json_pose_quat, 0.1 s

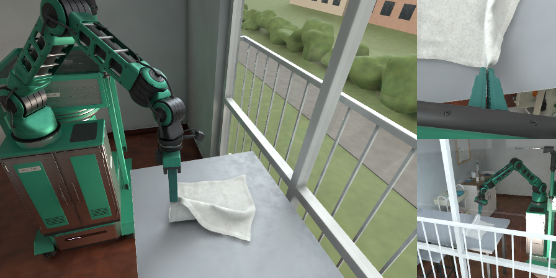R 783 432 830, 21 -3 -98, 97 -14 22, 4. Camera 1314 354 1423, -78 26 -57, 29 96 5
{"arm": {"position": [0.783, 0.432, 0.830], "rotation": [0.081, 0.752, 0.650, 0.073], "gripper": 0.004}}

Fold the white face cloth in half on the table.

{"arm": {"position": [0.740, 0.436, 0.834], "rotation": [0.129, 0.745, 0.644, 0.112], "gripper": 0.000}}
